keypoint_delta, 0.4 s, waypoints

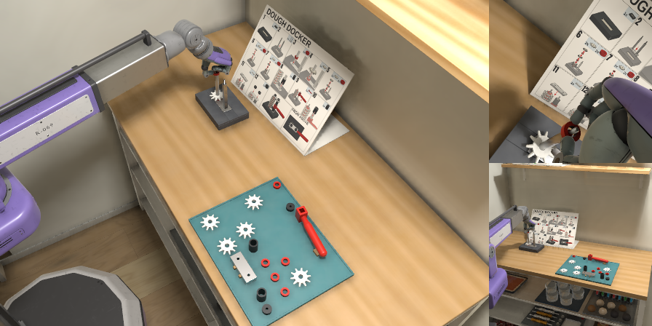R -90 1036 1206, -10 99 1, 86 8 51, 2, tips 18 31 104, 19 63 104, 7 33 76, -8 29 69, -17 31 61. Base. Camera 1172, 0 78 63, 100 0 0

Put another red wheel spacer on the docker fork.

R501508500504500501496500497t501502498i500497499m500500500r500500499l501500501
